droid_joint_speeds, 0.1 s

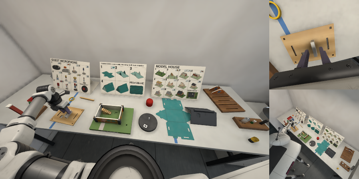R joints -75 86 94 69 92 85 30, 719 411 54, 0 0 -100, -40 -91 0, 35. Torso joints 676. Base. Camera 250 -17 651, 70 -15 -70, -21 -98 0

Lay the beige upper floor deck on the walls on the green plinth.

[0.03, -0.12, 0.09, -0.08, 0.07, -0.12, 0.04, 0.76, 0.000, 0.000, 0.000, 0.00]
